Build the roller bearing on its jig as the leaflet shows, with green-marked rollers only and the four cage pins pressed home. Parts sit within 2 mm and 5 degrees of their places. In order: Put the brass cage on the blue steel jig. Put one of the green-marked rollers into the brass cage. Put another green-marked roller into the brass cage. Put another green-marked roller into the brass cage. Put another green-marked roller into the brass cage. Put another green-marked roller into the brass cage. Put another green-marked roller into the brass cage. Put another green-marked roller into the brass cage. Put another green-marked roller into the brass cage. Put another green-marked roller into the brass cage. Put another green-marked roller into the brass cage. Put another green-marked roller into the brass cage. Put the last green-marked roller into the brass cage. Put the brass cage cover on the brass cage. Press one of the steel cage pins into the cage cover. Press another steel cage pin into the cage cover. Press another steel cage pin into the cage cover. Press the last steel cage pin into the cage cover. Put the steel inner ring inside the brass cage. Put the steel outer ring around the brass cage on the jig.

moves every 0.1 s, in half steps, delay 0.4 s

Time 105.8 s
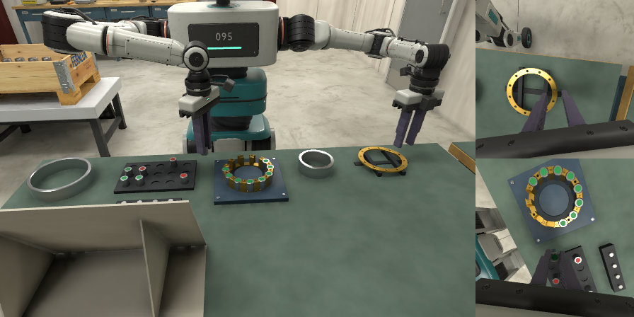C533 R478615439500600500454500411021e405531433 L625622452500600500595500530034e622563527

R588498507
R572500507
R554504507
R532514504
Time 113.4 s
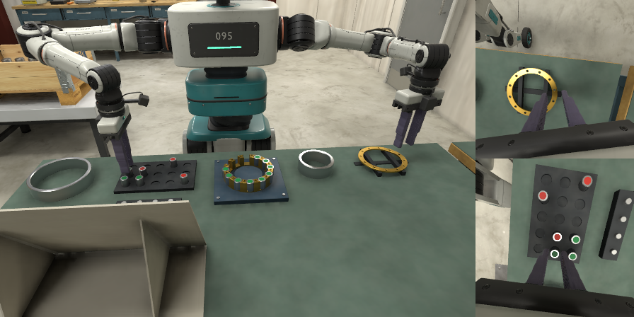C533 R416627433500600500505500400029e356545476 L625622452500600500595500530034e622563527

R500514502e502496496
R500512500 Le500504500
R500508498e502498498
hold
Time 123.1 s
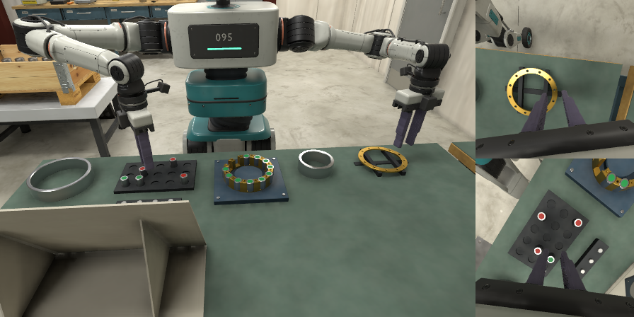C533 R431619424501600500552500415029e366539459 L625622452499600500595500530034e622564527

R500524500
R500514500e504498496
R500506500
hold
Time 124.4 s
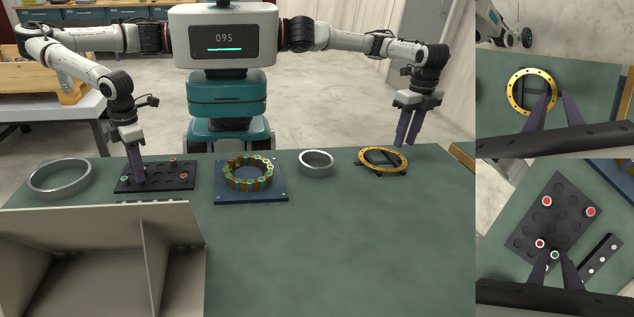C533 R427628423501600500554500416029e364543461 L625622452500600500595500530034e622564526

hold
hold
R500500500500500500471
hold
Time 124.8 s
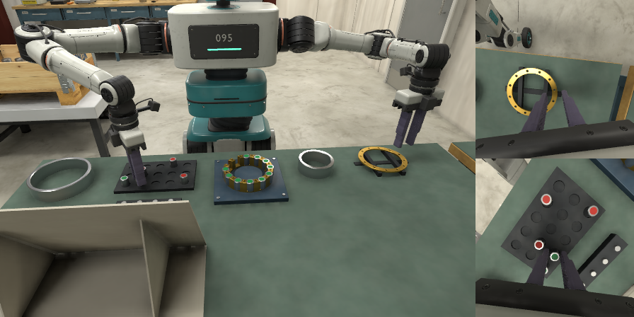C533 R427631423501600500554500416029e365544460 L625622452500600500595500530034e622564526

hold
hold
hold
hold
R500492500
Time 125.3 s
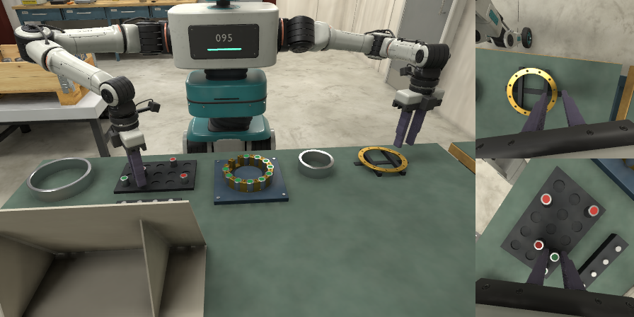C533 R427631423501600500554500416021e365544460 L625622452500600500595500530034e622564526

R500480500
R500462500
R504448502
R522440506
R544442512
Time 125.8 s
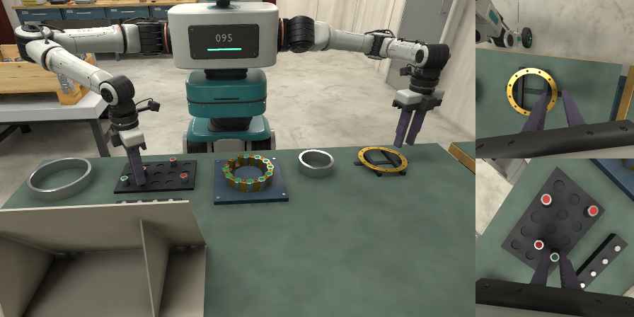C533 R427628423501600500554500416021e364543461 L625622452500600500595500530034e622564526

R566464519e536470458
R580486521
R588498523
R588500525
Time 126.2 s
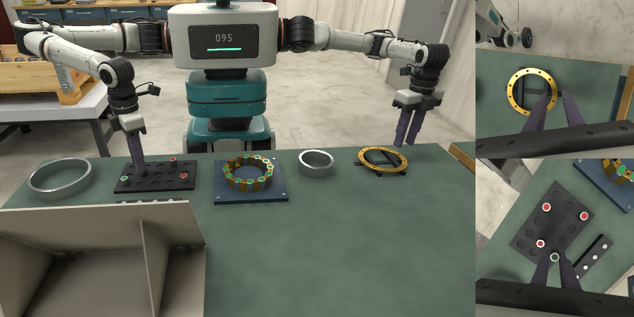C533 R432617424501600500554500416021e366539459 L625622452500600500595500530034e622564526

R588498525e571484449
R588496525
R588496523
R588498525
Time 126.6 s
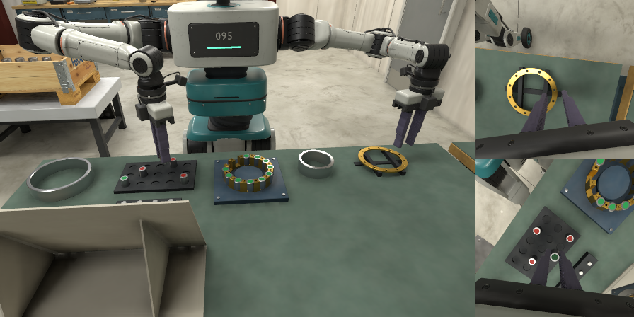C533 R450615429500600500554500416021e379535446 L625622452500600501595500530034e622563527

R586500525
R588498523
R586498523e588492479
R580498521
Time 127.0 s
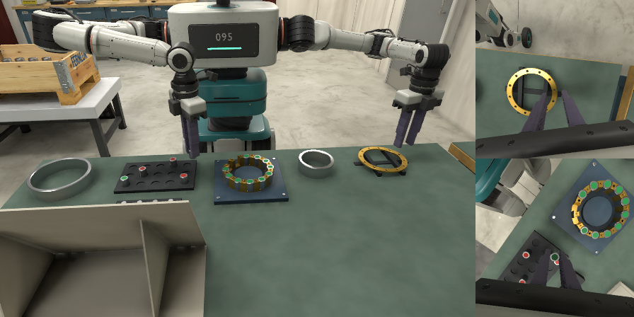C533 R470615434500600500554500416021e397532436 L625622452500600500595500530034e622564527

R564502517
R548506513
R528516506
R512524502
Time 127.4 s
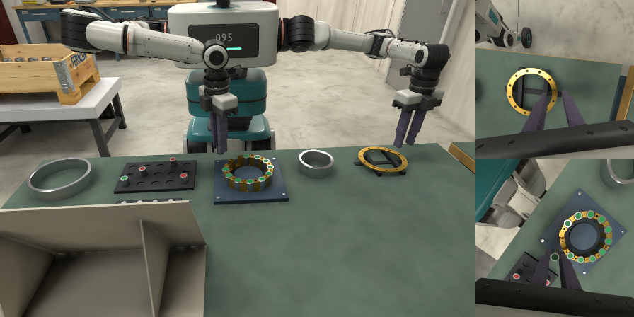C533 R489614439500600500554500416021e416531430 L625622452500600500595500530034e622564526

R504524500
R500518502
hold
R498502500
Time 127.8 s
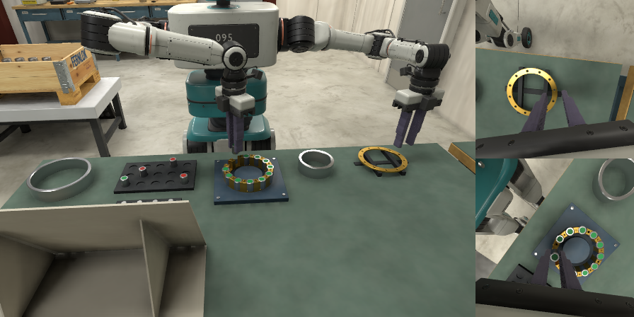C533 R496618441500600500554500416021e424533429 L625622452500600500595500530034e622564526

hold
R500500500
hold
R500500500
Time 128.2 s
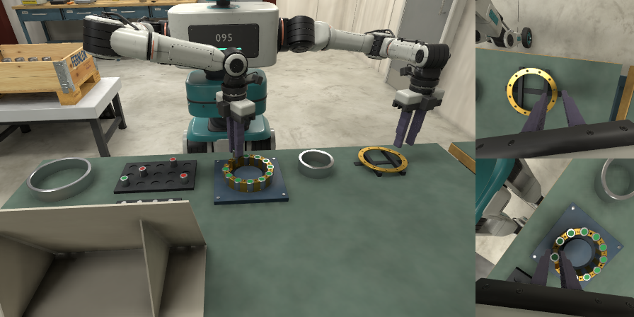C533 R496620441501600500554500416021e424534429 L625622452500600500595500530034e622564526

R500502500
R500506500
R500508500
R500508500
R500512500
R500514500
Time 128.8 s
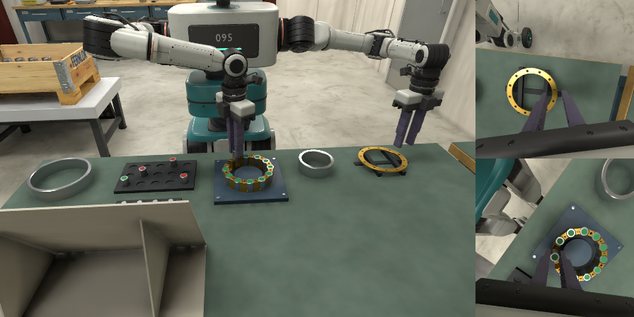C533 R496621441501600500554500416021e424535429 L625622452500600500595500530034e622564526

R500516500
R500516500
R500516500
R500512500
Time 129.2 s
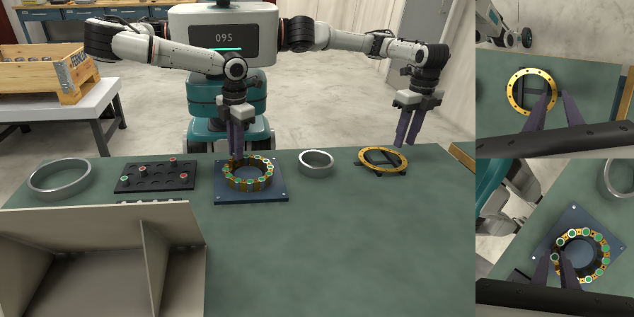C533 R496624441501600500554500416021e424536428 L625622452500600500595500530034e622564526

R500508500
R500506500
R500504500
hold
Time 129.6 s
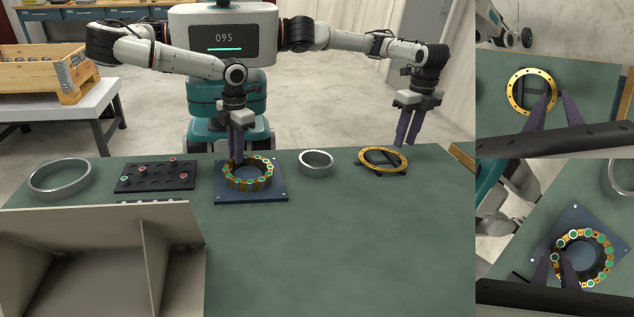C533 R496627441501600500554500416021e425538428 L625622452500600500595500530034e622564526

hold
R500502500500500500515
R500502500500500500508
hold
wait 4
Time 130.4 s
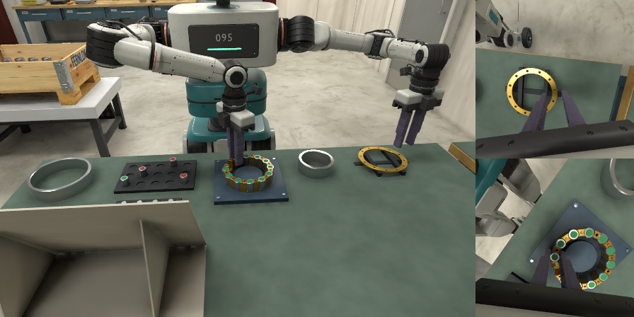C533 R496628441501600500554500416026e425539428 L625622452500600500595500530034e622564526

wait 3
R500496500
R500488500
R498472500
R498456500
R480452496500496502500
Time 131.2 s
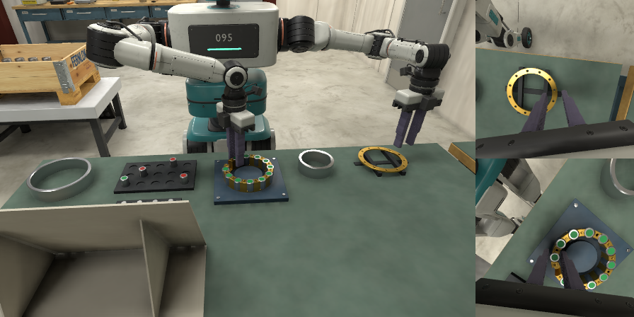C533 R496628441501600500554500416029e425539428 L625622452500600500595500530034e622564526

R452460487500490500500
R430476481500488500500e424482513
R418492479500486500500
R416502479500484502500
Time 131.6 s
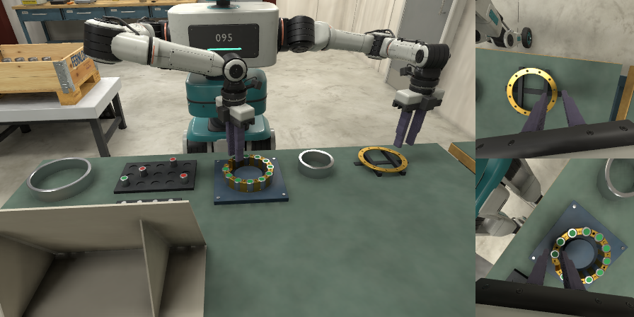C533 R495621441501600500555500416029e422534429 L625622452500600500595500530034e622564526

R414506479500482502500
R412504479502484502500
R412504479502484502500
R412504479500484502500e422504545
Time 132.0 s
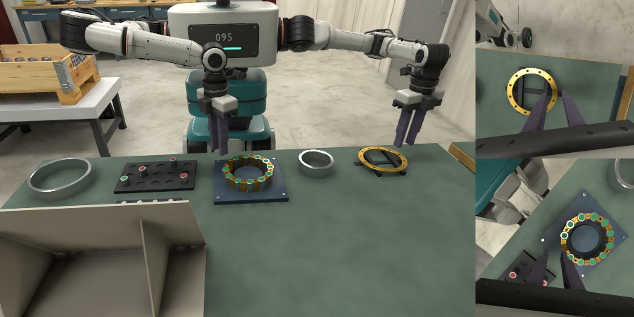C533 R479616437501600500563499422029e403533433 L625622452499600500595500530034e622564527

R414504479500484500500
R414504479500484500500
R412504481500484502500
R414504479500484502500
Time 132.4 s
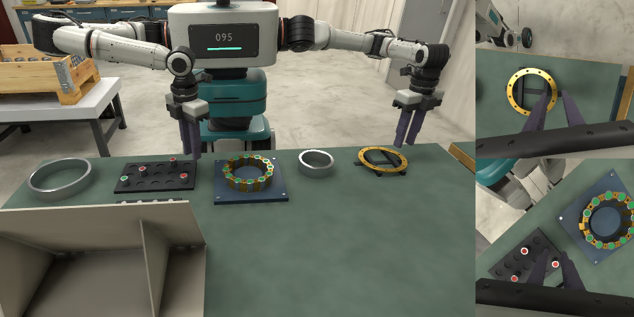C533 R460617433501600501572500431029e384535442 L625622452499600500595500530034e622564527

R414502477500484502500
R416504477500484502500e457508556
R420504479500484502500 Le500496500
R432506481498486502500
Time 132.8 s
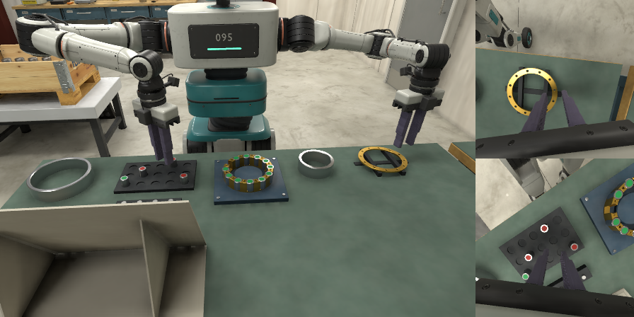C533 R440618428501600501580500440029e369538455 L625622452499600500595500530034e622564527

R448512485498490502500
R468520492500494502500
R484526496
R494528498
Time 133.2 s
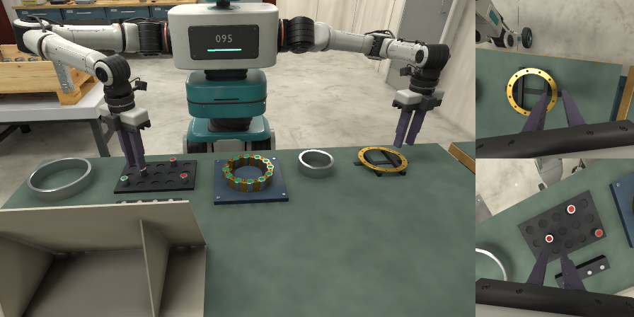C533 R422619424501600500587500451029e361540467 L625621452499600500595500530034e622563527

R500522498500500500500
R502514500
hold
R500502500
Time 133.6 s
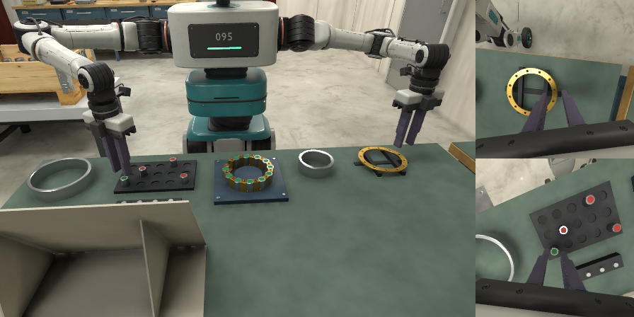C533 R416624422500600501589500454029e359542469 L625622452500600500595500530034e622564527

hold
hold
R500502500
R500504502
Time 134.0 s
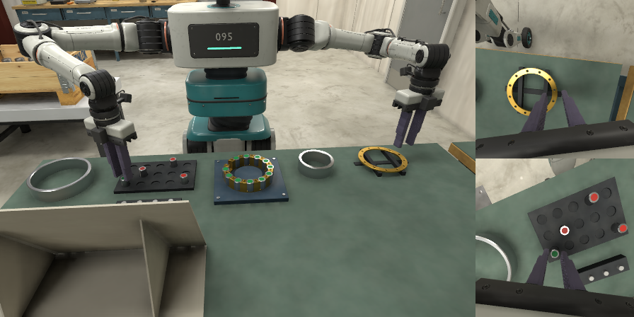C533 R416626422500600501589500454029e360543468 L625622452500600500595500530034e622564527

R500510502
R500514500
R500516500
R500516500
R500512500
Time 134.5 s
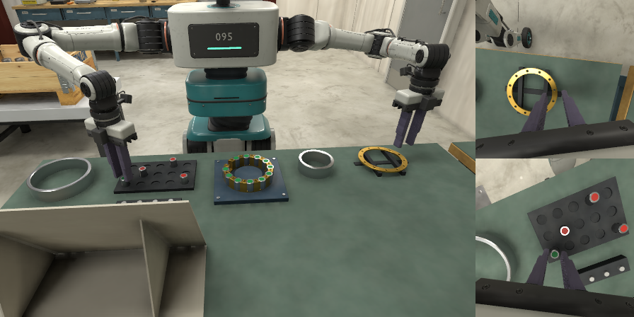C533 R416628422500600500589500454029e359543468 L625622452500600500595500530034e622564527

R500506498
hold
R500500500
R500500500500500500471
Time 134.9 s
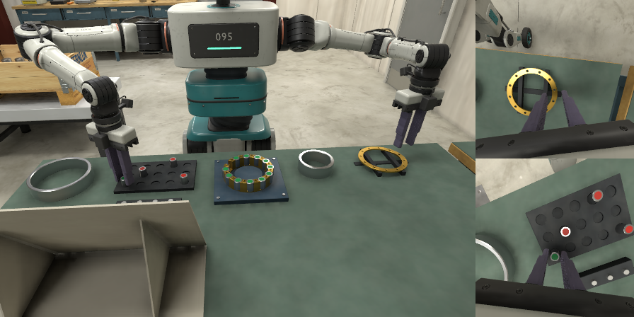C533 R416631422500600501589500454029e360544468 L625622452500600500595500530034e622564527

hold
hold
hold
hold
hold
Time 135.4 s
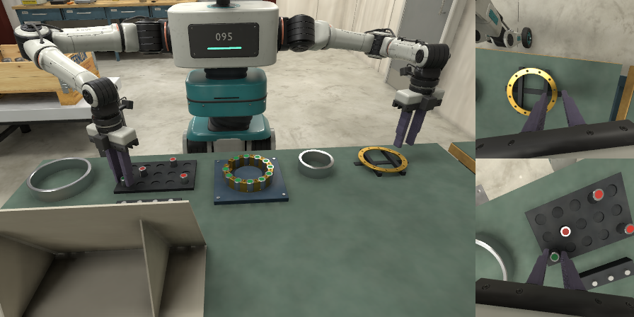C533 R416631422500600501589500454021e360544468 L625622452500600500595500530034e622564527

R500490502
R500480502
R500460500
R504444500
R524440506
R550446511
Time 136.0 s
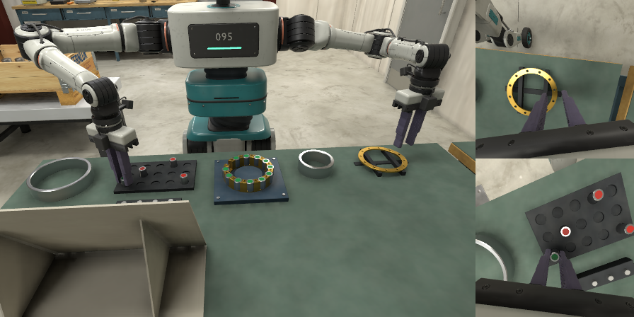C533 R416630422500600501589500454021e360544468 L625622452500600500595500530034e622564527

R572466513
R586488515e545478440
R592498515
R594498517
